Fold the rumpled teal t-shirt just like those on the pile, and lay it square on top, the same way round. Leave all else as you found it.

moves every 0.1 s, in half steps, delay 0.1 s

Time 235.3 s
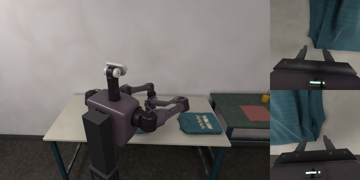C530 R521777542491599507599510493058e571676486 L527777598491599508401490506055e475687551

R493516500500500507500 L485514502501498506500e484520509
R493514500499500505500 L485510502500498504500e490514503
L490504499500500504500e498506501
Le500502500
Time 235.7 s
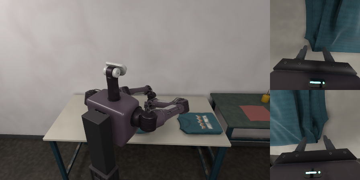C530 R520780542487599506599514493058e571679486 L525780599486599507401485506055e472690552

hold
hold
hold
hold
L493496495
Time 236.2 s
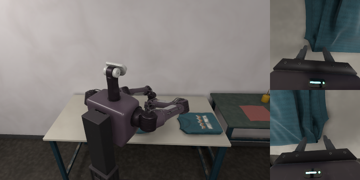C530 R520780542487599506599514493058e571678486 L525780599486599507401485506055e472690552

hold
hold
R499502498 L494500494
R499506498 L495502496
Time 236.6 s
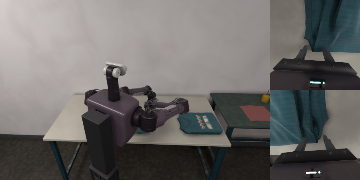C530 R520780542487599506599514493058e571679486 L525780599486599508401485506055e472690552

R496508498 L495506496e492516502
R496510498 L494510494501500497500
R497512499 L494512494
R501512502501500502500 L496510493e495512499
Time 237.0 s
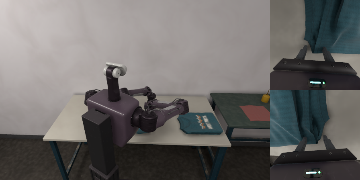C530 R520782542487599506599514493058e571680486 L525782599487599508401486506055e470693553

R501512502 L494510494e493516500
R499512498 L495510496e493516500
R497510499 L494510494e495512499
R497506499502500499500 L494506497e496508498
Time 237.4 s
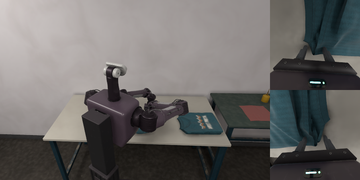C530 R520785542486599506599515493058e571682486 L525785599487599508401486505055e468698553

hold
R499500498
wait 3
R499502498 L495500496
L495502496
R499504498 L495504496
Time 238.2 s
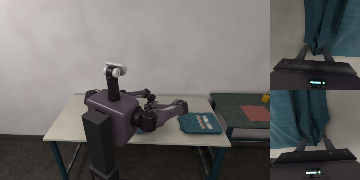C530 R520785542486599507599514493058e571682486 L525785599487599508401486505054e468698553

hold
R497506499
hold
hold
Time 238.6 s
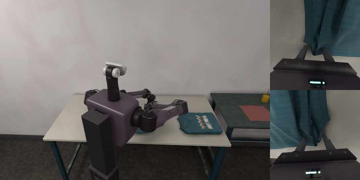C530 R520785542487599506599514493058e570682487 L525785599487599508401487505054e468698552

L495506496
R499504498
hold
L495504496
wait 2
R497504499500500500474 L495504496500500500476
hold
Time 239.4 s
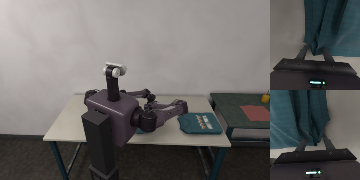C530 R520785542487599506599514493058e570682486 L525785599487599508401487506054e468698552

hold
hold
R502504499
hold
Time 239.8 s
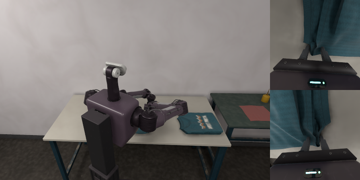C530 R519785542486599507599515493033e570682486 L525786599486599508401486505034e468698552

L498506497
R501506497
L498504497
hold
hold
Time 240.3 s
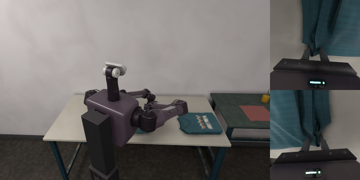C530 R519785542486599507599515493033e570682486 L525785599486599508401486506031e468698552

hold
R502506496499500498490 L498504497501500497490
R502506496499500498490 L498504497501500497490
R502506496499500498490 L497504495500500500490
L497502495500500500490
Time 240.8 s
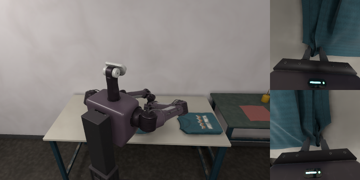C530 R519785542486599507599515493026e570682486 L524785599487599508401486505022e468698553

R502506496499500498490 L500504496499500498490
R502504496499500498490 L498504497499500498491
R502504496499500498490 L497504495499500498493
R501506497499500498490 L497504495500500500494
